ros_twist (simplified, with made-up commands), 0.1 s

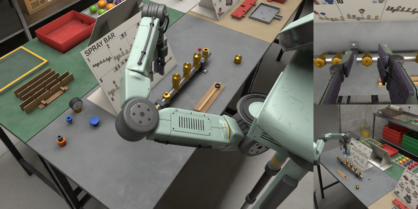R 636 -75 153, 0 -1 -100, -3 -100 1, 41. Base. Camera 191 548 830, 38 -55 -75, -82 -58 0

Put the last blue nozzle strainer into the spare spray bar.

twist: {linear: {x: 0.040, y: 0.138, z: -0.009}, angular: {x: -0.03, y: -0.01, z: 0.73}}
gripper: {position: 0.041}
cmd_vel: {linear: {x: 0.000, y: 0.000}, angular: {z: 0.00}}
